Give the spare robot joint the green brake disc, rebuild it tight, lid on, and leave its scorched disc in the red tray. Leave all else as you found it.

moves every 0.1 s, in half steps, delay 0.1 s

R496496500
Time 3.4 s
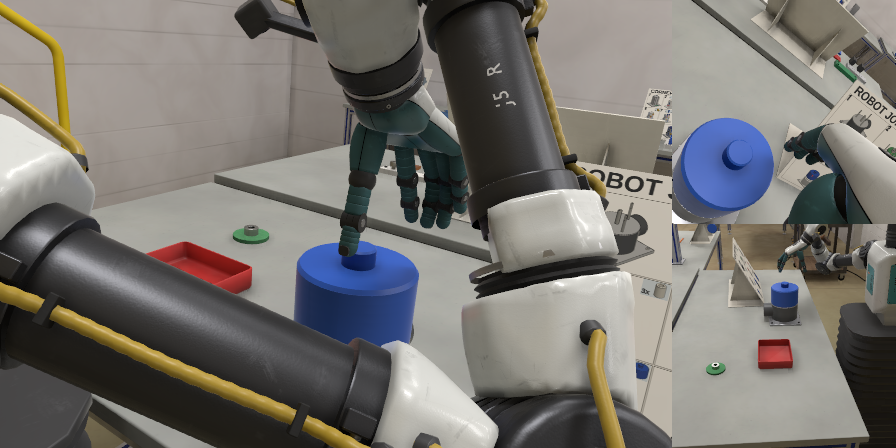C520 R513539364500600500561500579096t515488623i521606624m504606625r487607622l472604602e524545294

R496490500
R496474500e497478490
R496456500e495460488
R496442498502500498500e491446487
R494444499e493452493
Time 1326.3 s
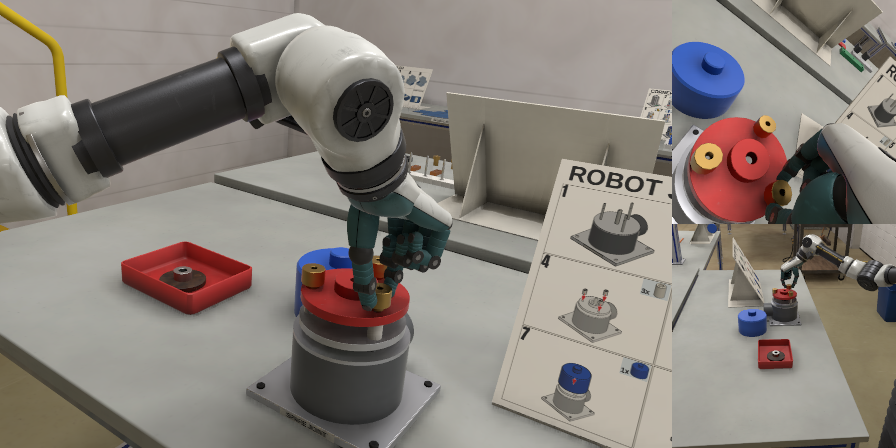C520 R514558369499600499569501573010t514529624i515563625m507544565r490541558l479541552e423527333

R494496501500586500500
R496496500500594500500
R496496500500600500500
R496496500500604500500
R496496500500600500500
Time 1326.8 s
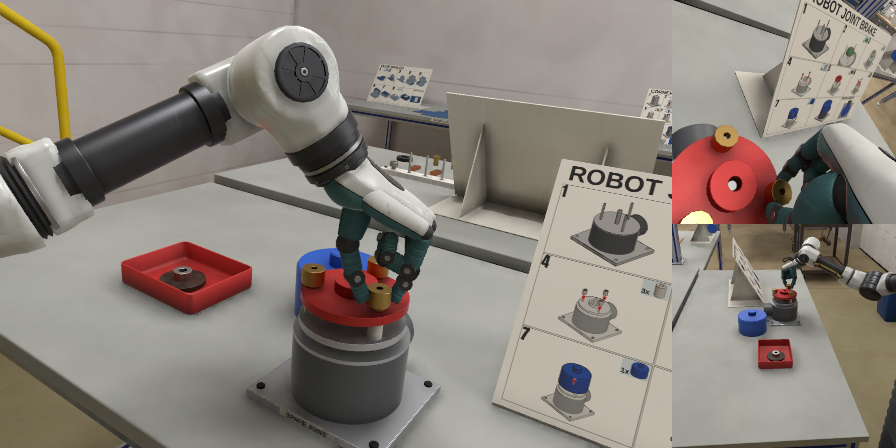C520 R515558368499600500600501507009t514530624i515563625m507545563r490542556l478542551e419536337

R496496502498570500500
R494496503498530500500t504511497i502487496r500501500
Ri502488496
Rt504510498i502489497
hold
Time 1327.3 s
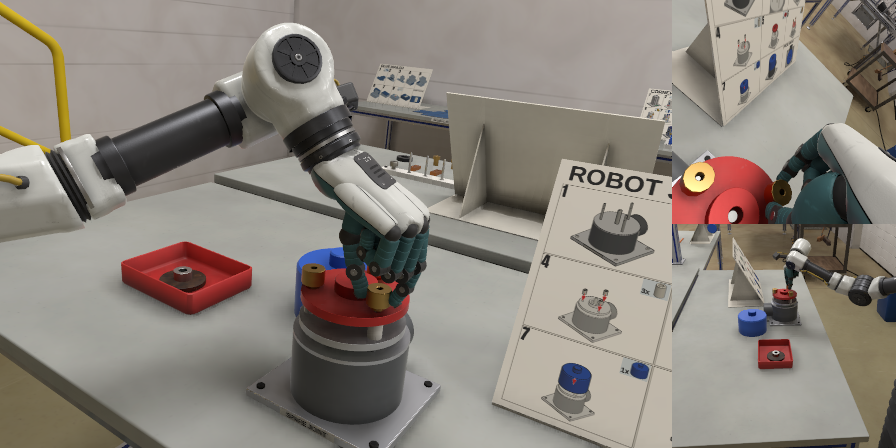C520 R515558368500600500591500459009t515530624i515563625m507545563r490543556l478542551e419536352

Rt502505499i501494499
Rt500501500i500499500
Rt500498500i500501500
Rt500495500i500503499
Rt500494500i500505499m500499502r500499502l500499501
Ri500505499m500499506
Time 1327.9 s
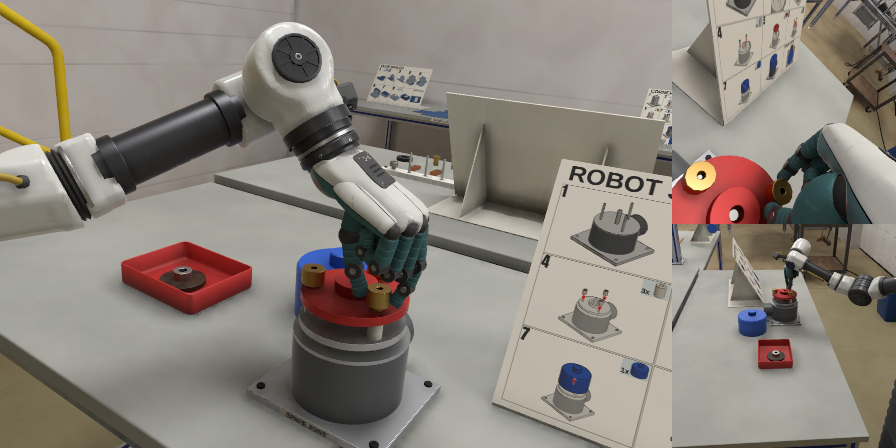C520 R515558368500600500591501460013t515528624i515566626m507545563r490543556l478542551e419536352

Rt500498500i500503500m500498507r500498506l501498505
Rm499499507r500499504l501499504
Rm499500505
Ri500499500m500501504r500500502l500500502
R498496498500482500500r500500502
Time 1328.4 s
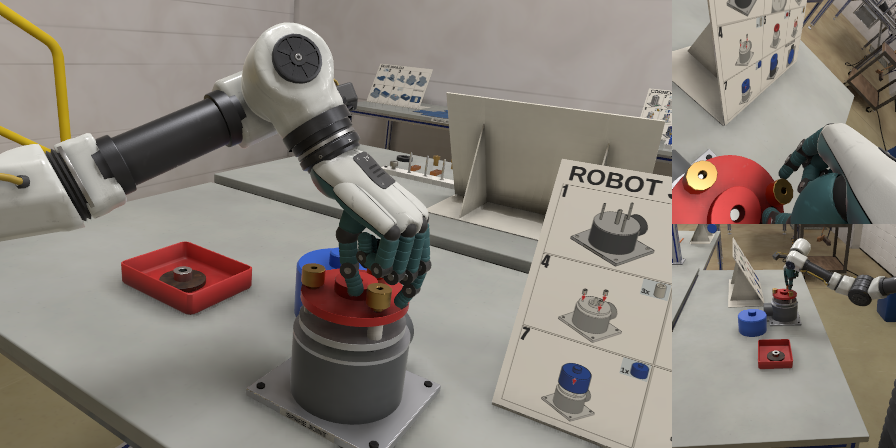C520 R515558369499600500591501460018t515524624i515571625m506543572r490541562l479540556e419536352

R498496496500446500500r500500502l500500502
R498496496500414500500r500500502l500500502
R496494496500398500500r500500502
R494494499502396500500
R494492501502402500500r500500501l500500501
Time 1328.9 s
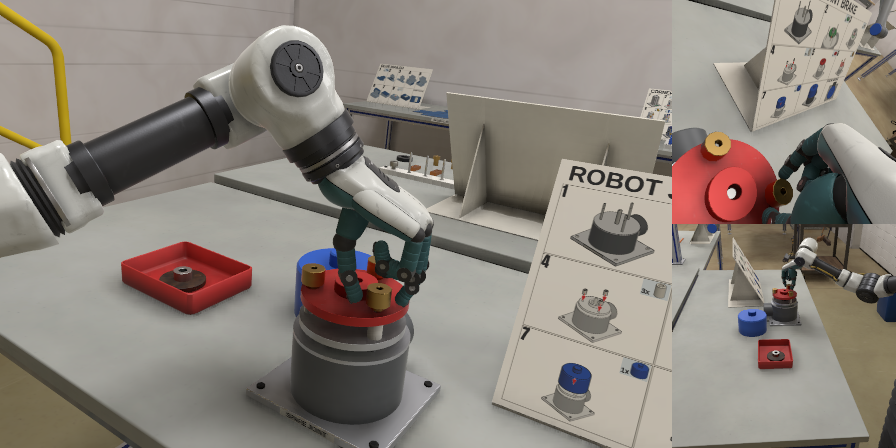C520 R515558368499600499600501508018t515524624i515570625m507543574r490541565l478540559e420536337

R496494502502410500500
R496494502502420500500
R498494500502428500500
R498494498502436500500
R496496500502456498500
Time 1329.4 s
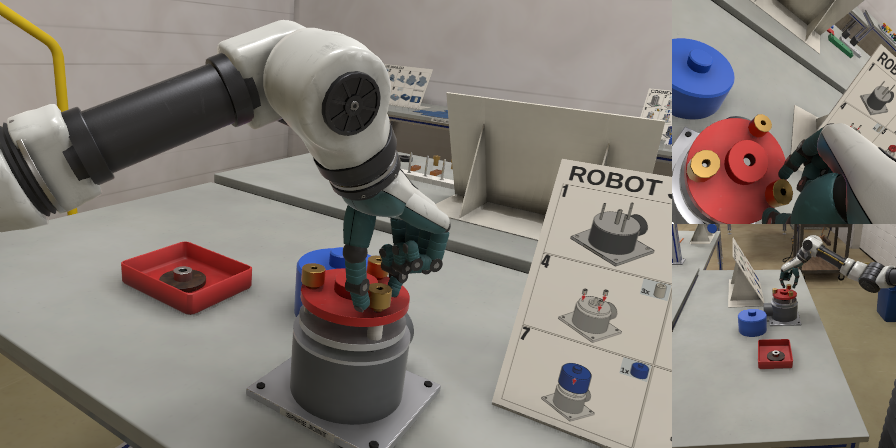C520 R514558368499600499568502573018t515524624i515570625m507543574r490541566l478540559e423526334

hold
R492496499
hold
hold
hold
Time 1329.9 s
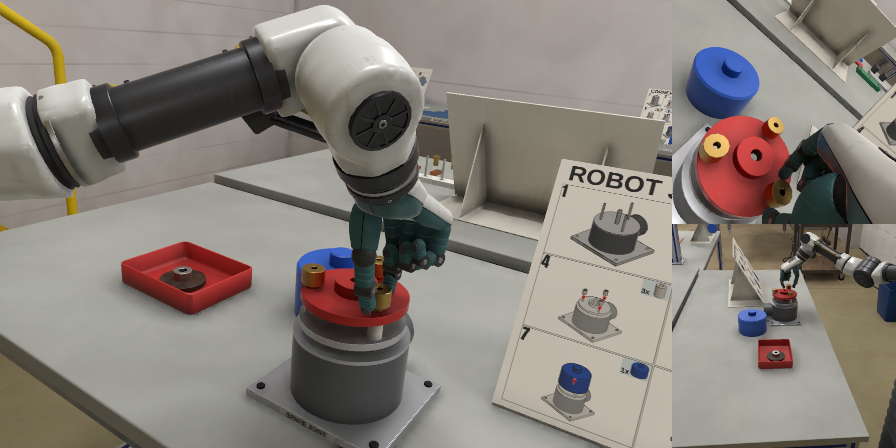C520 R514558369500600499553500585018t515524624i515570625m507543574r490541566l478540559e425522339

Rt500505500i500496500
hold
Ri500496500
Rt500501500
Rt500504499i500496499
Rt501509498i501491498m500500497r500500497l501500498
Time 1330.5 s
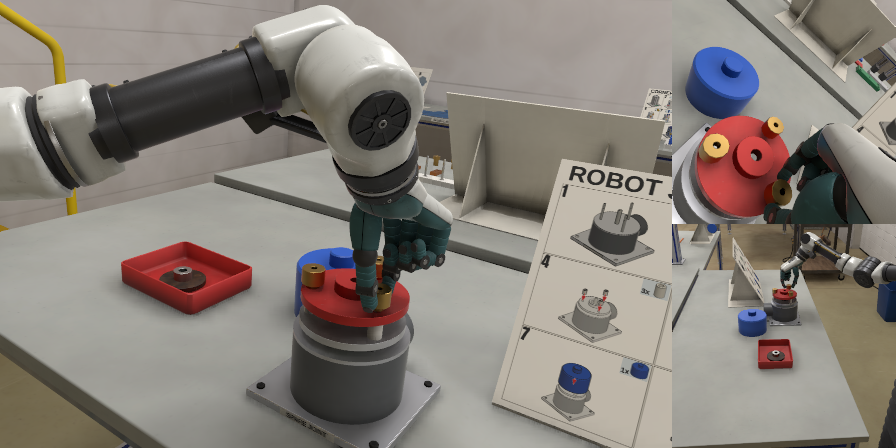C520 R514558369500600499553500585012t515528624i515566625m507543574r490541566l478540559e425522339

Rt501514496i502487496
Rm500500497r500500497l501500497
Rt501513496m500500497r500500497
Rm500500497l500500498
Rm500500497r500500497l500500498
Rm500500497l500500498
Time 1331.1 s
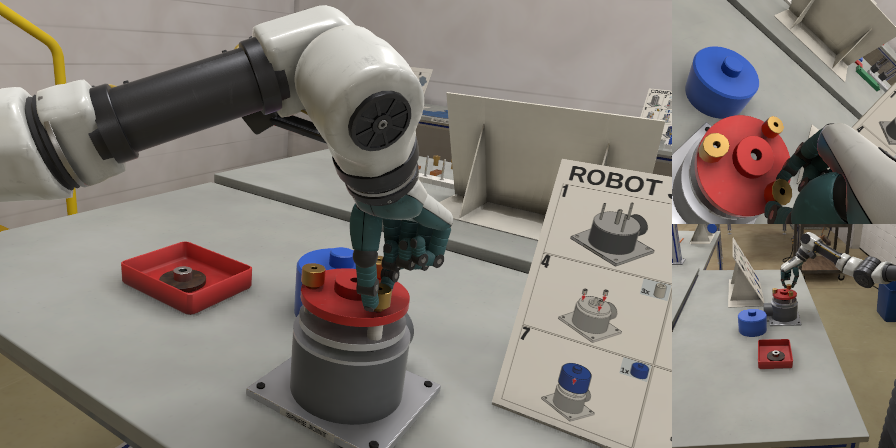C520 R514558369500600499553500585008t515530624i516563625m507544569r490541561l479540556e425522339

R496494498500512500500m500500497r500501497l500501498
R496494498500536500500
R494494499500556500500i501489497m500500497r500501497l500501498
R494494499500568500500
R494494499500578500500
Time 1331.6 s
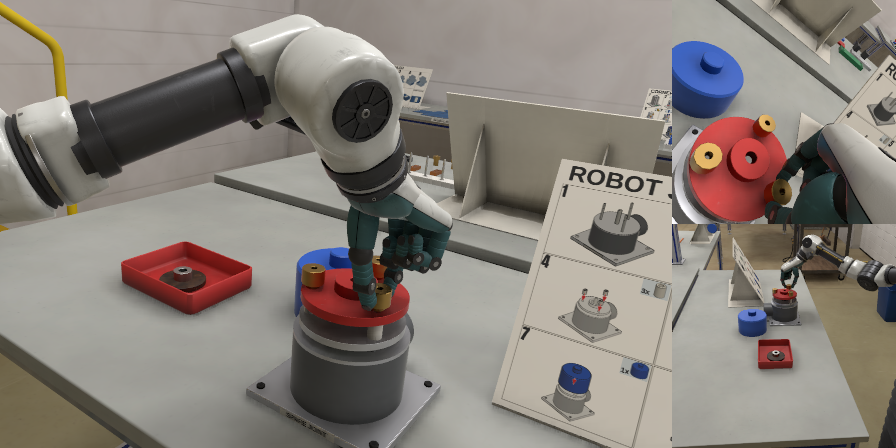C520 R514558369500600499569501572008t515530624i516563625m507544565r490541558l478541553e423527333

R496494498500588500500t502512497i502488496m500501499r500501499l500501499
R496494500500596500500
R496494500500600500500
R494494501500602498500
R494494501500598498500
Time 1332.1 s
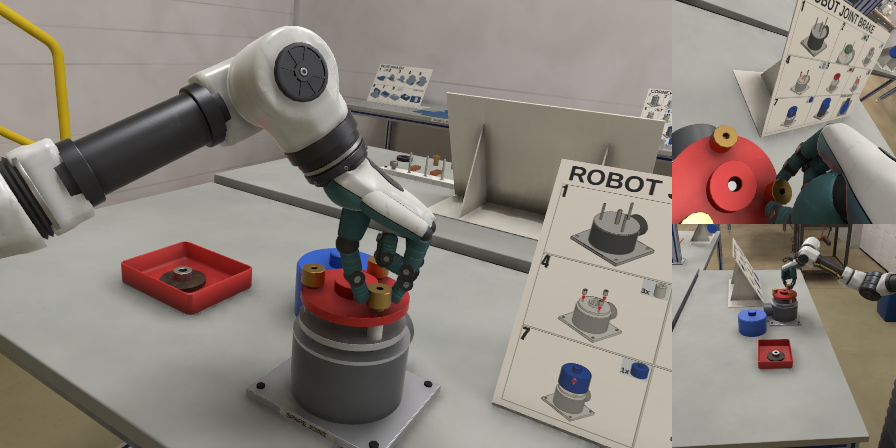C520 R515558368499600500600501505009t515530624i516563625m507545563r490542556l478542551e419536337

R494494501498564500500
R494494501498528500500
hold
hold
Rt502509498i501491498r500501500
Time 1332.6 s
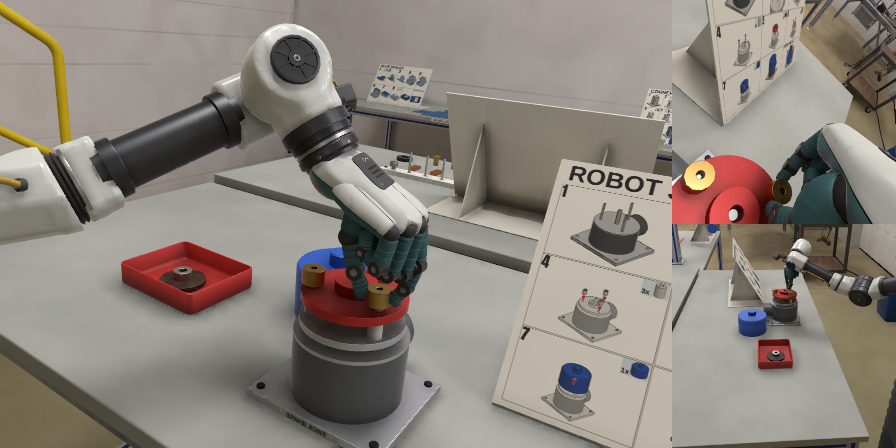C520 R515558368500600500591500459009t515531624i516564625m507545563r490542556l478542551e419537351

Rt500503499i500497499r500501500
Rt500499500i500501500r500499500
Rt500497500i500503500r500499500
Rt500496500i500503500
hold
Rt500497500m500500501
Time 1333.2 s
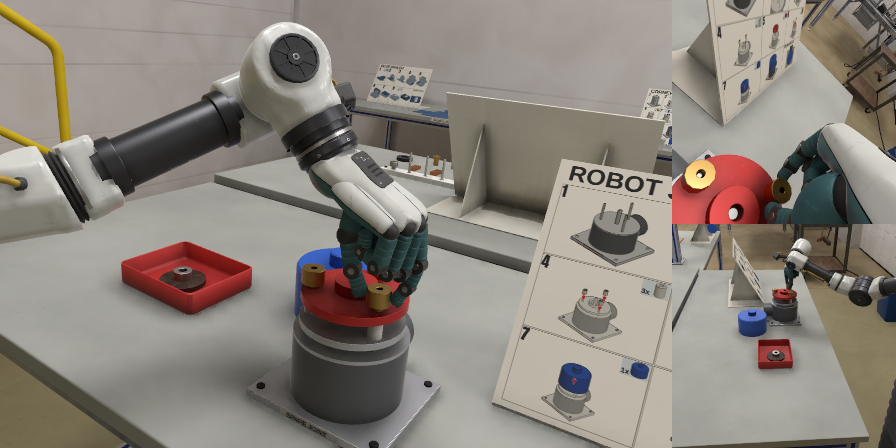C520 R515557368500600500592500460013t515528624i516567625m507545563r490542556l478542551e419537351

Rt500497500m500499505r500498503l500500503
Ri499501500m500500506r500499506l501498505
Rm499500506r500499505l500499503
R496496500500494500500m499500506l501498504
R496496498500460500500i500501500m500500502r500500502
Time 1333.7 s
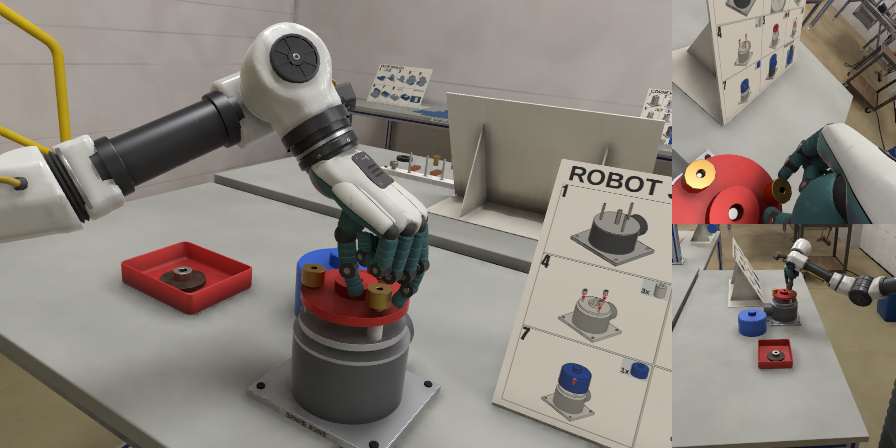C520 R515558368500600500592500460017t515524624i515569625m507544569r490540561l479540555e419537351

R496496496500424500500m500500502r500500502l501499503
R495496494500402500500m500500502r500500502l500500502
R494496499500396500500r500500502l500500502
R496494500502400500500m500500502r500500502
R496494500502406500500
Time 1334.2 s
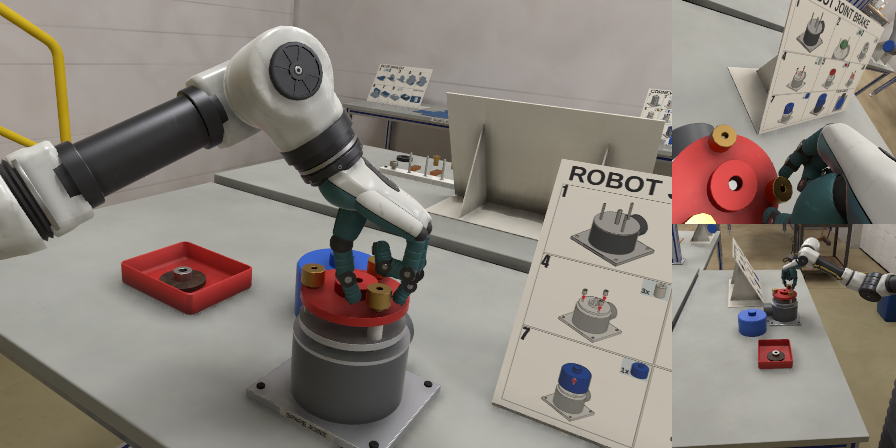C520 R514558368499600499598501518018t515524624i515570625m506544573r490540564l479539559e419535334

R498494500502414500500
R498494500502422500500
R498494498502430500500
R494496501502450500500
R492496501500474500500
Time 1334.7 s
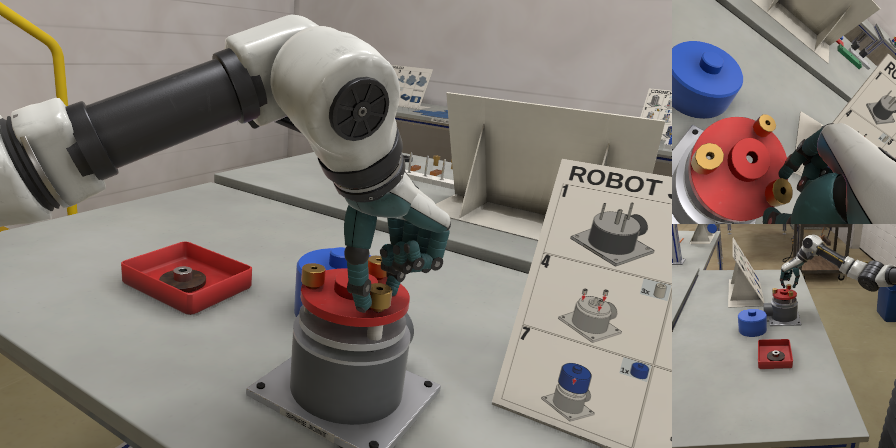C520 R514558368500600499562501579018t515524624i515570625m506544574r490540566l479539560e424525335

hold
hold
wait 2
Rt501501500i500499500
Rt501504500i500496500
hold
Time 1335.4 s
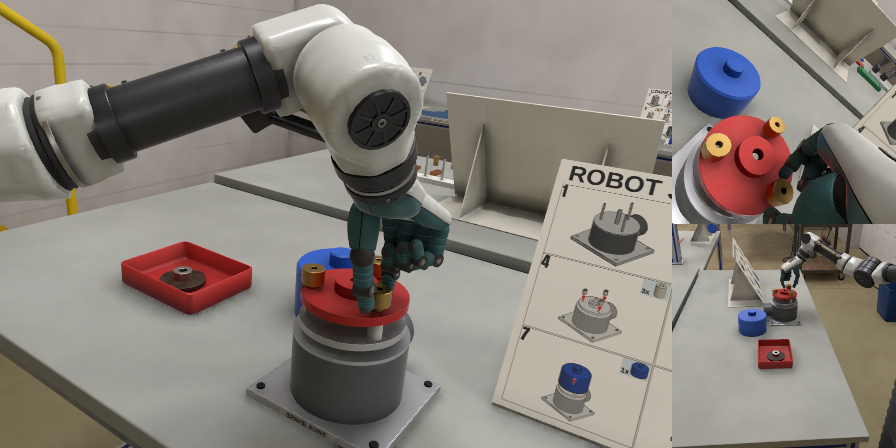C520 R514558368499600499553501585018t515524624i515570625m506544574r490540566l479539560e425522338

Ri500496500
Rt500503500i500496500
Ri500496500
Rt500499500i500499500
Rt500504499i501494498m500500499r500500499l500500499
Rt500508498i501491497m500500497r500500497l500500497
Rt500505499i501493498l501500497
Rt500506499m500500497r500500497
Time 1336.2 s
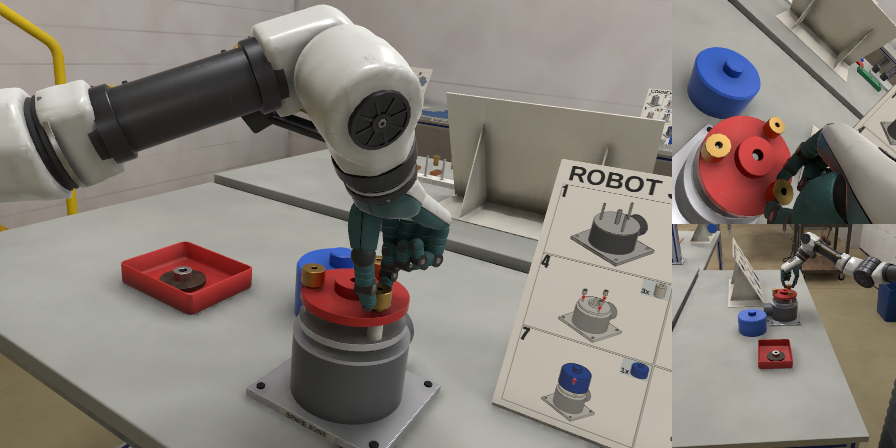C520 R514558369499600499553501585010t515530624i516564625m506544572r490540564l479539558e425522339

Ri501493499m500500497r500500497l501501498
Rm500500497l500500498
Ri501492498m500500497r500500497l500500498
Rm500500497l500500498
R496496498500520500500m500500497r499501497l500501498
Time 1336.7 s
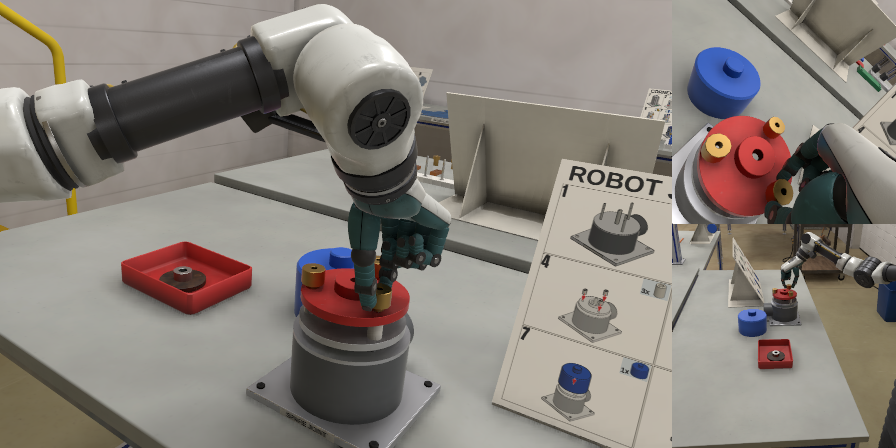C520 R514558369500600499553501585009t515530624i516564625m507544568r491540560l479540555e425522338

R496496498500548500500t501507499m500500497l500501498
R496496498500566498500t501507498m500500497l500501498
R496496498500576498500t501509498i501491498m500501498r500501498
R496496498500584500500t501509497i501489497
R496498500500592500500t501510497i501487496m500501499r500501499l500501499
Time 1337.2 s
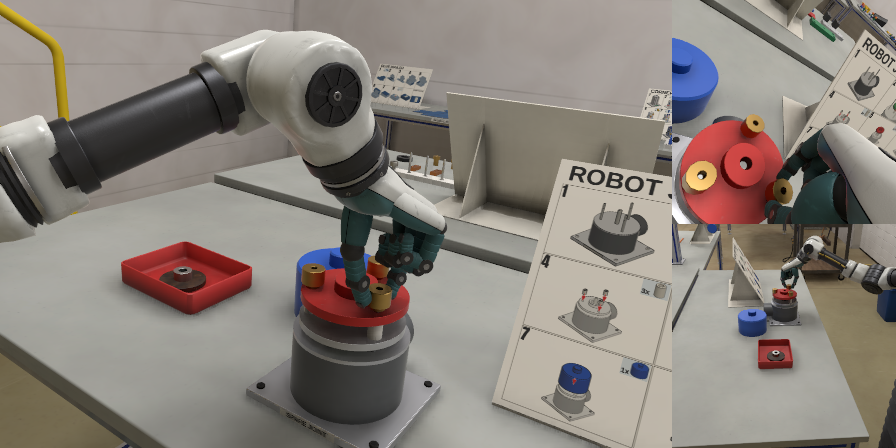C520 R514558369500600499585501553009t516530624i516565625m507544563r490541557l479541552e421530330

R496498500500600500500t501511497i502486496r500502499
R496498498500604500500i502486496
R496498498500606500500
R496498498498582500500
R494498501498544500500
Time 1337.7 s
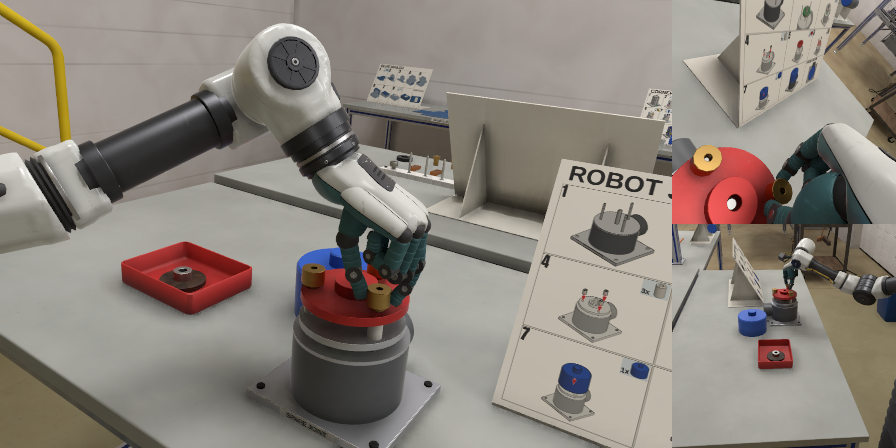C520 R515558368499600501595501470009t516531624i516564625m507545563r490543556l478542551e419537345

hold
hold
hold
R496496500500500500500
hold
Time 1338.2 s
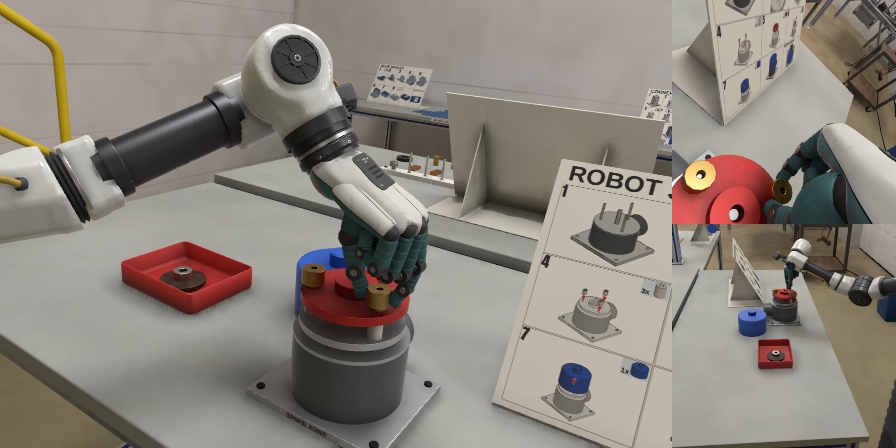C520 R515558368500600500591500459009t516531624i516564625m507545563r490543556l478542551e419537351

hold
hold
R496496498500500500500
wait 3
Rt500511497i501487496
Rt500505499i501494499
Rt500499500i501500500
Rt500498500i500502500
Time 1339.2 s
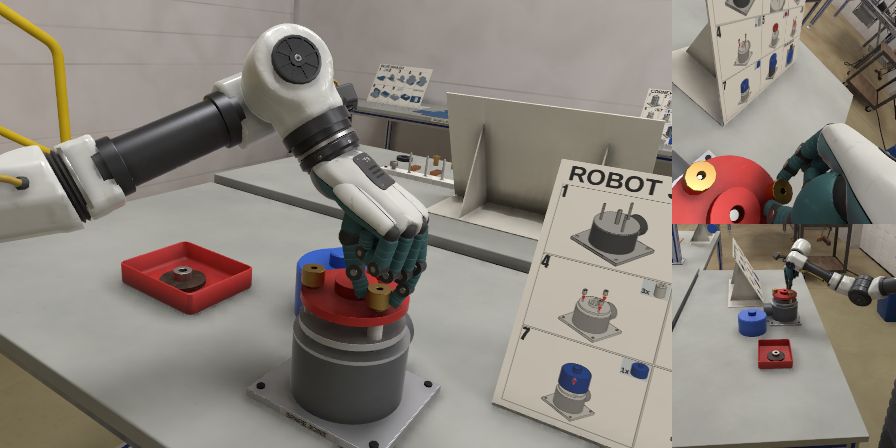C520 R515558368500600500591500459010t516530624i516565626m507545562r490543556l478542551e419536352

Rt500496500i500504500
R496496500t500496500
hold
Ri500501500m500499505r500498504l501498502
Rt499498500i499501500m500498507l500499503
Rm500499508r500498507l501498506
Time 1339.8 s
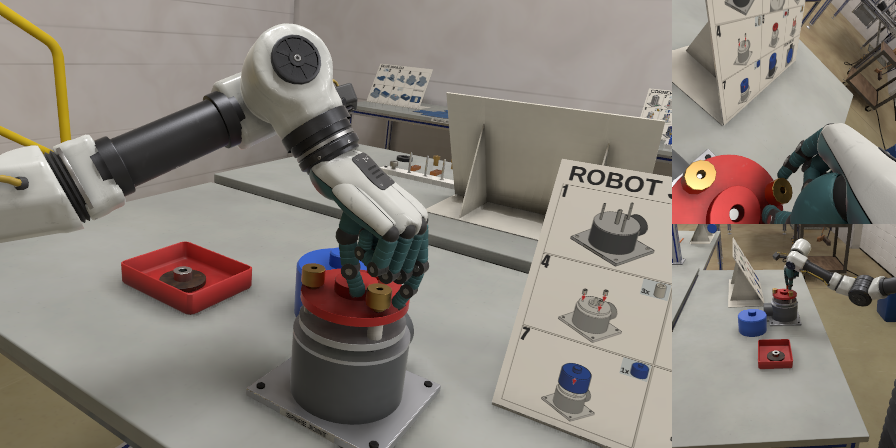C520 R515558368500600500591500459017t516525624i516569626m507545563r490543556l478541551e419536352

Rm500500506r500500504l500499504
R498496498500474500500m500500502r500500503
R496496498500436500500m500500502r500500502l500500502
R496496496500406500500m499500502
R496494496500396500500r500500502
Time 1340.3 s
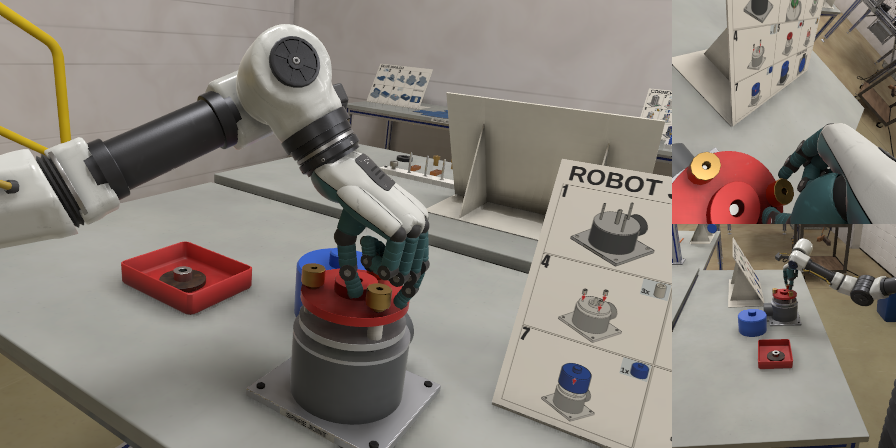C520 R515558369499600500597501476018t515524624i515570626m507543572r490541563l478539557e419537346

R496494498500398500500m500500502r500500502l500500501
R498492500502402500500m500500501l500500501
R498494502502410500500r500499501
R498492500502420500500
R498494498502428500500
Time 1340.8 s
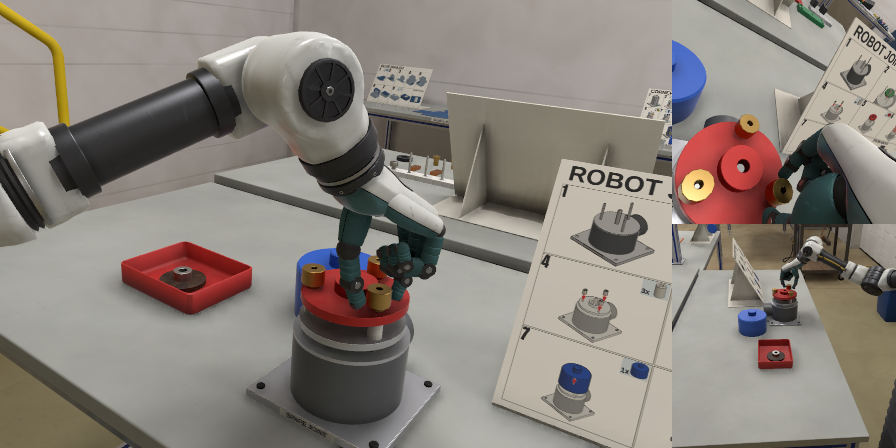C520 R514558369499600499583502556018t515524624i515570626m506543574r490541566l478539559e421530331

R496494498502440500500
R494496503502462500500
hold
hold
hold
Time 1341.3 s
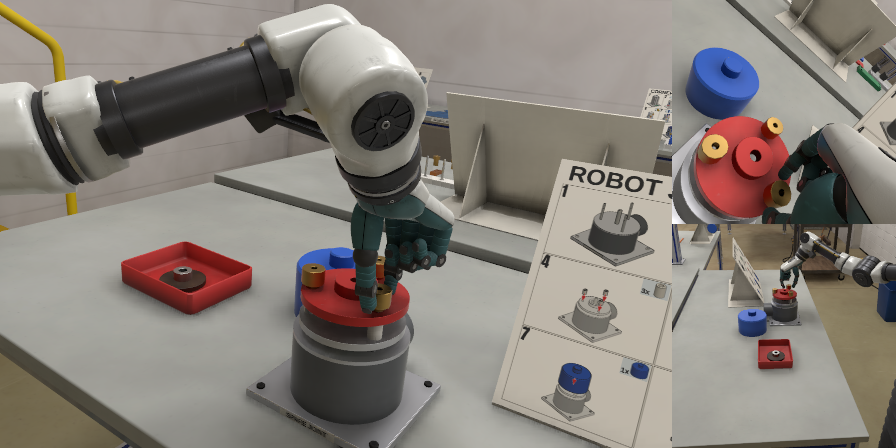C520 R514558369499600500552501585018t515524624i515570626m506543574r490540566l478539559e426521340

hold
R494496499t500501501i500497500
Rt500504501i500494500
Rt500504500
Ri500498500
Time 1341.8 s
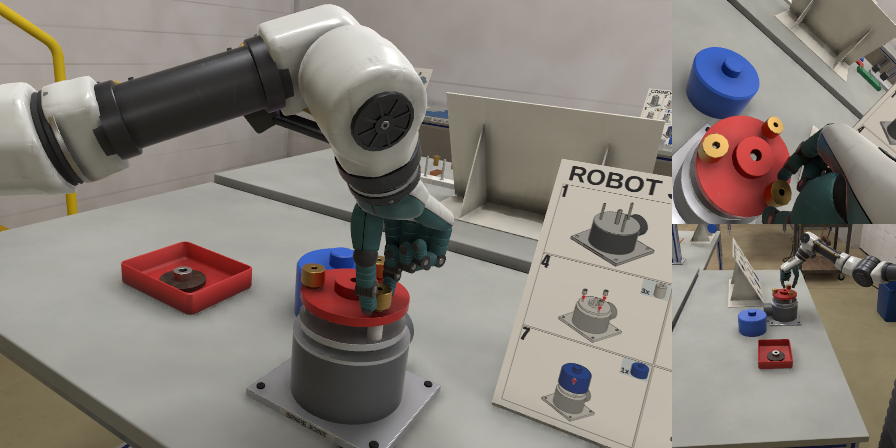C520 R514558369499600500553501585014t515526625i515566626m506543574r490540566l478539559e426521340

Rt500506498i501494498
Rt500511497i501489497m500500497r500500497l501500498
Rt501516496i502485495
Ri502486496m500500497r500500497l501500497
Rm500500497r500500497
R494494499500518498500m500500497r500500497l500500498
R494494499500544498500m500500497r500500497l500500498
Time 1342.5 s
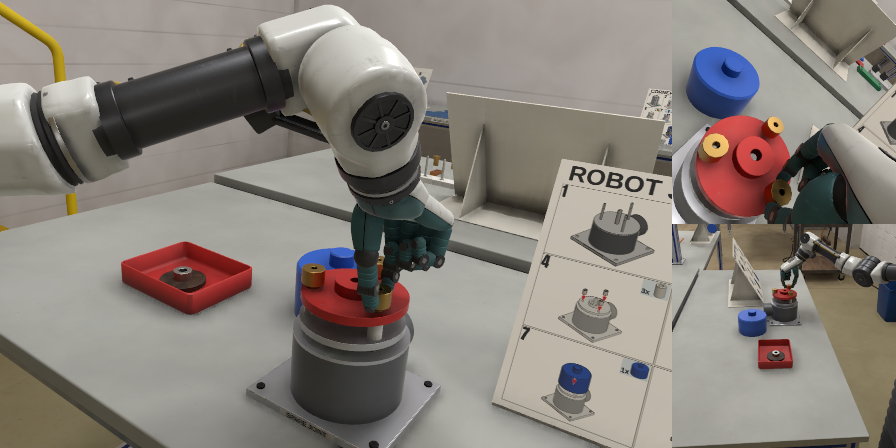C520 R514558369499600500553501585009t515529624i516563625m506543570r490540562l479540556e426521340

R494494499500562498500
R494494499500572500500t502514496m500500497r500501497l500501498
R494494501500582500500
R496496500500590500500
R496496500500596500500m500500497r499501498l500501498
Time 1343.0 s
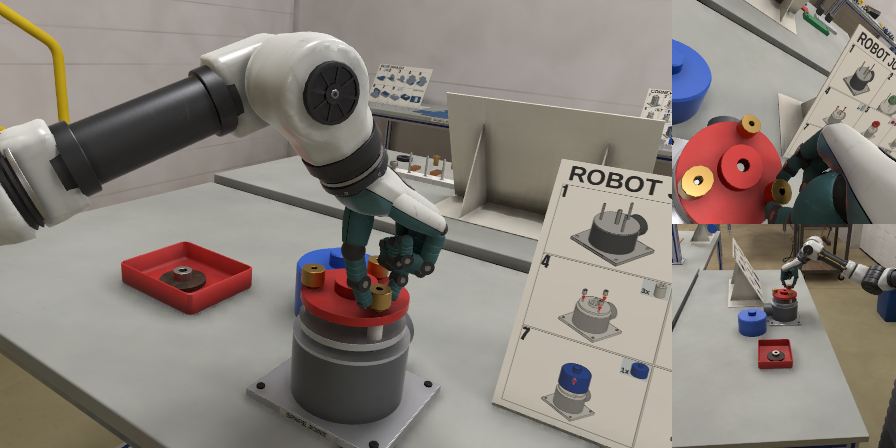C520 R514558369500600499588501548009t515530624i516563625m506544566r490541558l479540553e421531330

R496496500500602500500
R494496501500606500500
R494496501500590500500m500501499r500502499
R494494501498554500500
hold
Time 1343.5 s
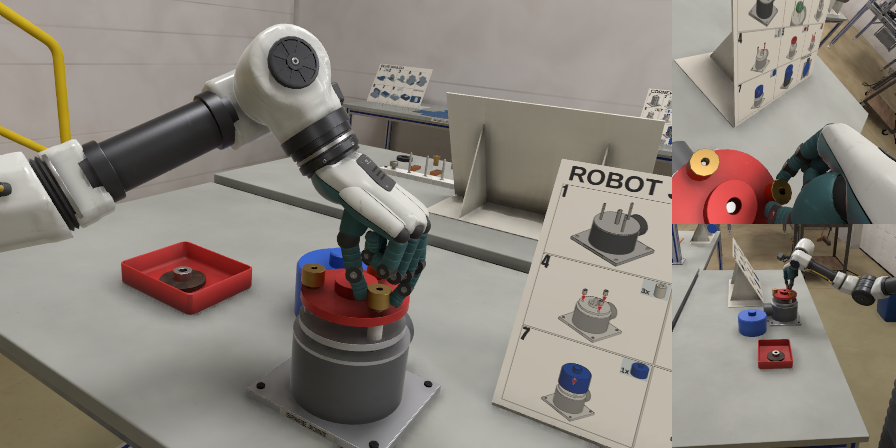C520 R515558368500600501595500467009t515530624i516563625m506544563r490542556l478541551e419537348

hold
hold
Rt501508498i501492498
Rt500501500i500498500
Rt500498500i500502500
Rt500496500i500503500
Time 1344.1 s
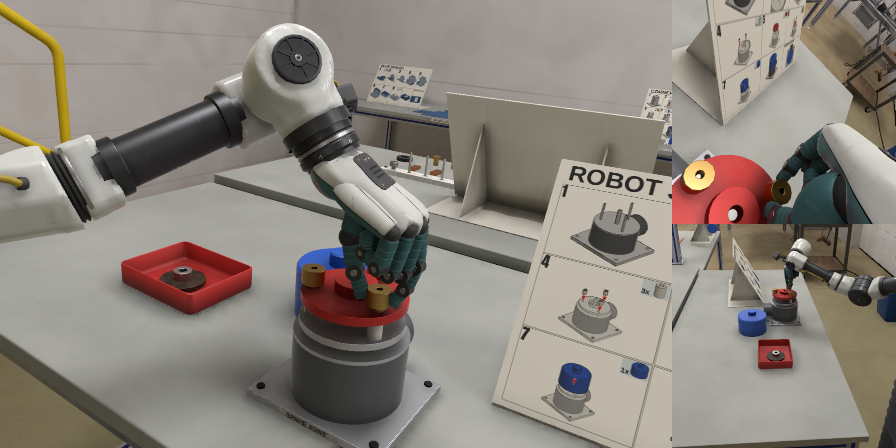C520 R515558368500600500591500460010t515529624i516564626m506544563r490543556l478541551e419536352

Rt500495500i500505500m500500502r500499501l500499501
Ri500504499m500499506r500499502l500499504
Rr500498506l500499503
Rm500500506r500499504l501499506
Rm500500506
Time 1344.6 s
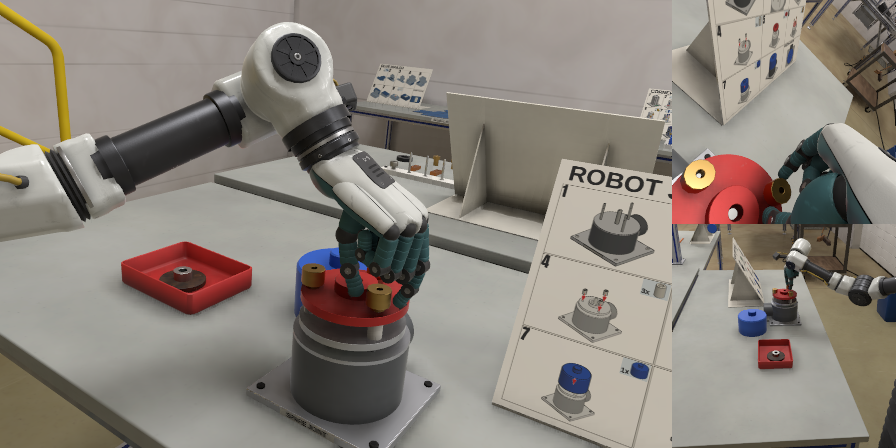C520 R515558368499600500591500460018t515524624i516570625m506543568r490542559l478540554e419536352

Rr500498503l501499504
R496496500500486500500m500500502r500498503l500500502
R496498498502448500500m500500501r500499503
R498498496502414500500m500500501l500500501
R497496494500398500500r500501501
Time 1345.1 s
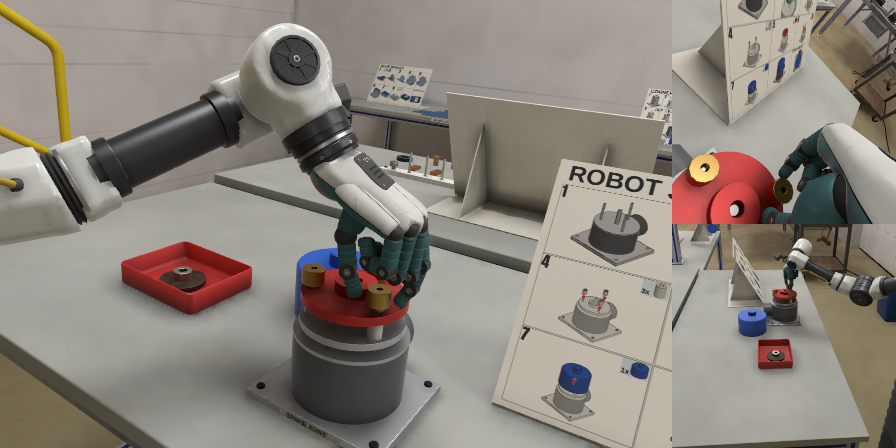C520 R515558369499600500596501472018t515524624i516571625m506543573r490539564l479539559e419537348

R496494498500398500500r500501501
R496494500502402500500r500501501
R496494502502408500500
R496494500502418500500r500500501
R496494500502428500500
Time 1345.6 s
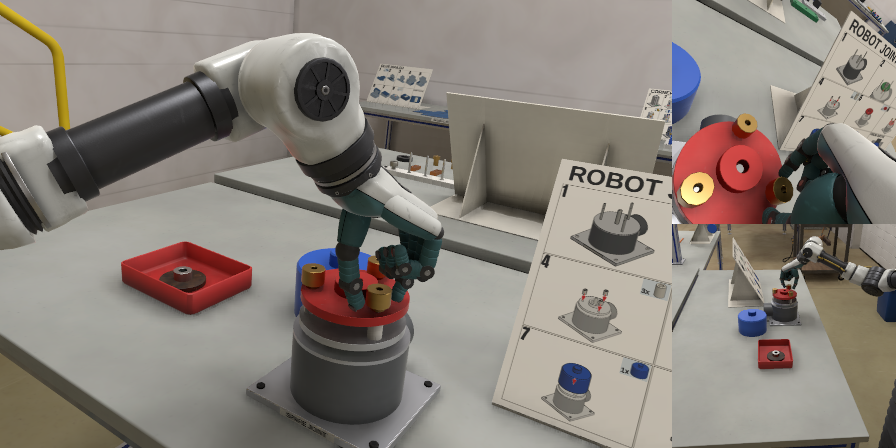C520 R514558368499600499585502553018t515524624i516571625m506543574r490540565l479539560e421531331

R498494498502434500500
R496494500502454500500
hold
R494496499500496498500
hold
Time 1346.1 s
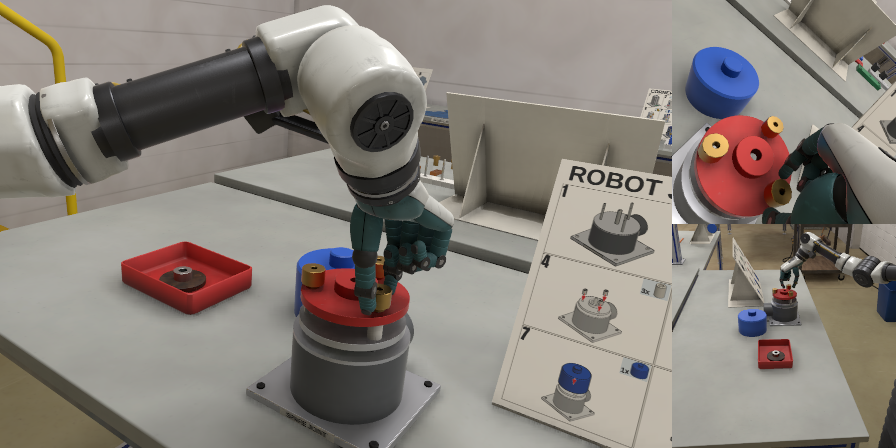C520 R514558369499600500553501585018t515524624i516571625m506543574r490540566l479539560e426521340

R494496499
hold
Rt500505500i499497500
hold
hold
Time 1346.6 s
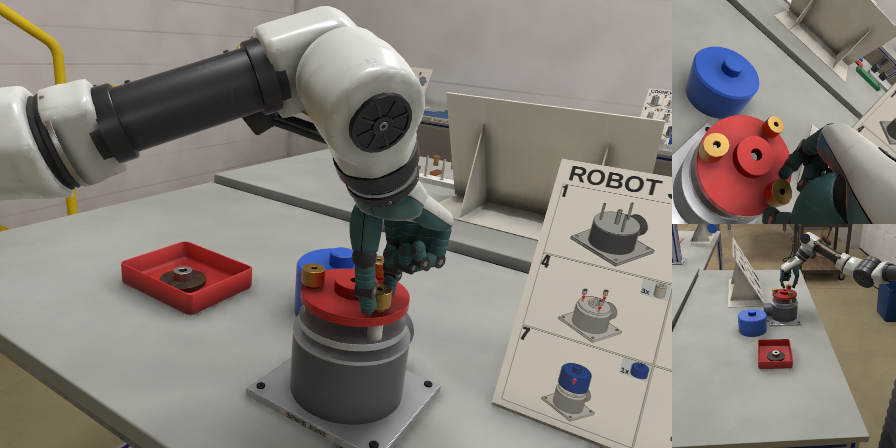C520 R514558369500600500553500585016t515526624i515570625m506543574r490540566l479539560e425522339

Rt500501500i500496500
Rt500499500
Ri500496501
Rt500502500i500499500
Rt501508498i501494498m500500499r500500499l500500499
Rt501514496i502490496m500500497r500500497l501500497
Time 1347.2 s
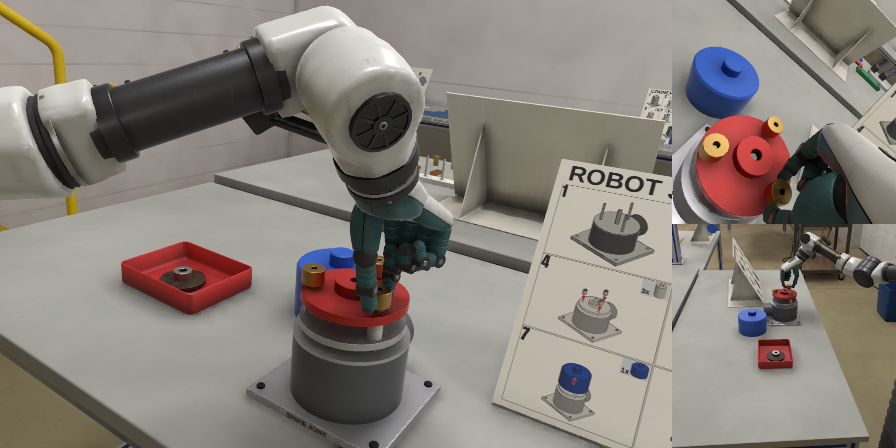C520 R514558369500600500553500585012t515527625i515565626m507543574r490540566l479539560e425522339

Rt501515496i502488496
Rm500500497r500500497
Rm500500497r500500497l501500497
Rm500500497
Rm500500497r500500497
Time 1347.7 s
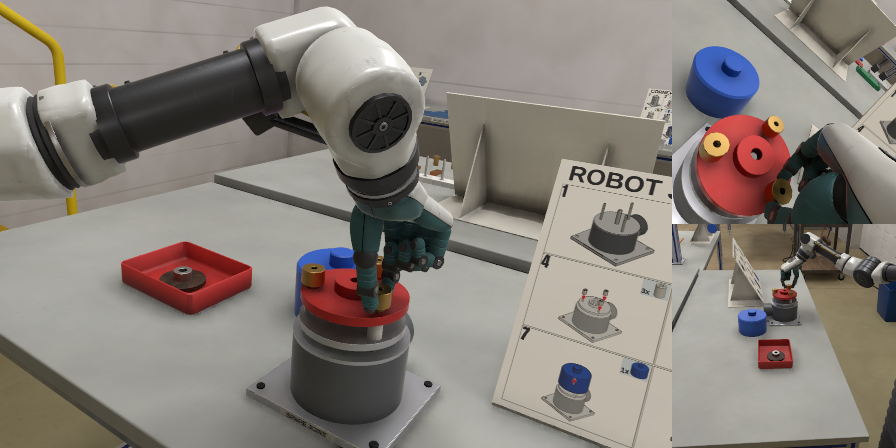C520 R514558368500600500553501585010t515529624i516564625m507544569r490540562l479539556e425522339

R494494499500510500500m500500497r500500497l500500498
R496494498500534500500
R494494499500554500500m500500497r500501497l500500498
R494494499500566500500
R494496501500578500500
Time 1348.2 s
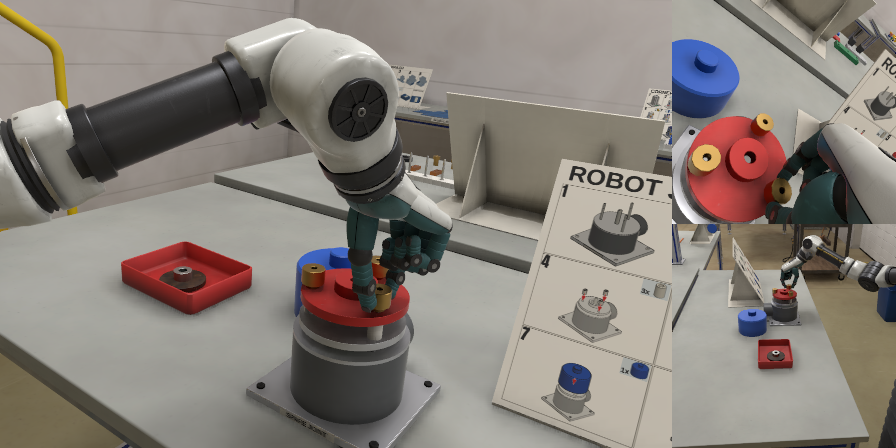C520 R514558368499600499572501569009t514530624i516564625m507544565r491540558l479539553e423527333

R496496500500588500500t504512497m500501498r499501499l500501499
R496496500500596498500
R496496500500600500500
R496496500500604500500r500502499l500501499
R496496500500600500500
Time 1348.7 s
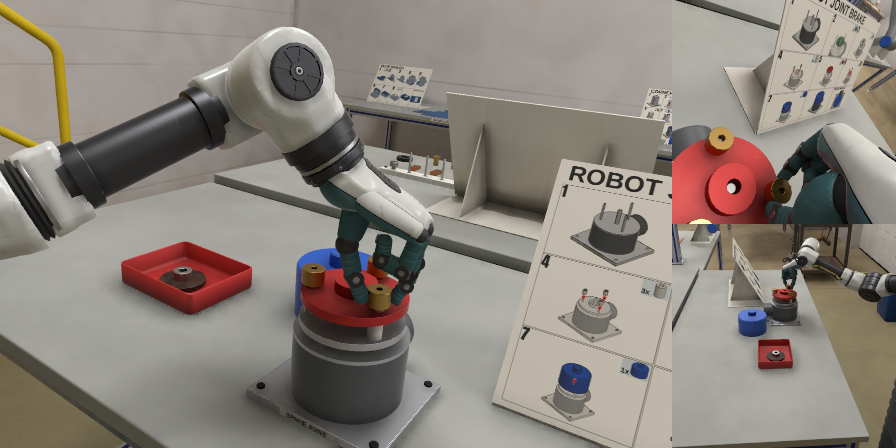C520 R515558368499600500600501498009t515530624i516564624m507545563r490541557l479540552e419536336

R496496502498568500500
R496496500498530500500
R496496498
hold
hold
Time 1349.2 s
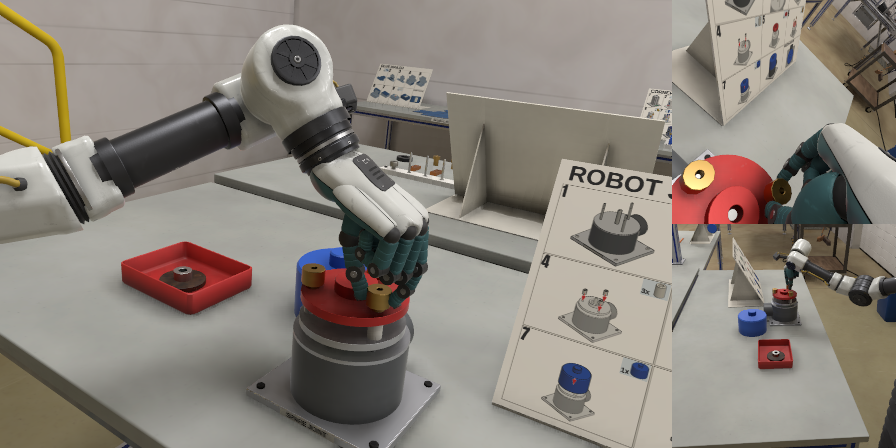C520 R515558368500600500591500460009t515530624i516564624m507545563r490543556l478541551e419537351

hold
hold
R498496500
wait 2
Rt502511497i501492498
R498496498t501504499i500497499
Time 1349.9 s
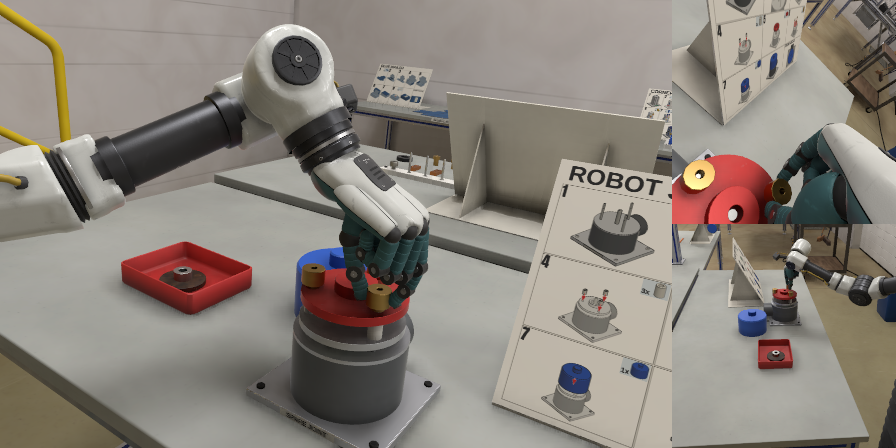C520 R515558368499600500592500460010t515530624i516564624m507545563r490543556l478541551e419536352

Rt500499500i500501500
Rt500497500i500503500
Rt500497500i500504500
hold
Ri500499500
Rt500498500i500500501m500499504r500499502l500499502
Rt500498500i500501501m500499506r500498506l500498505
